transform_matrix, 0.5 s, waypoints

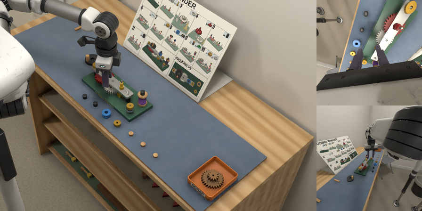R 590 -30 124, 0 0 -100, 82 58 0, 36. Base. Camera -184 -929 1235, 53 45 -72, 69 -72 5
matrix: -0.578 0.816 -0.001 0.590 0.816 0.578 0.003 -0.030 0.003 0.001 -1.000 0.124; gripper: 0.036
base: 0.000 0.000 0.000

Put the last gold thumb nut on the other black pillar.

matrix: -0.960 0.281 -0.002 0.558 0.281 0.960 0.003 -0.101 0.003 0.002 -1.000 0.118
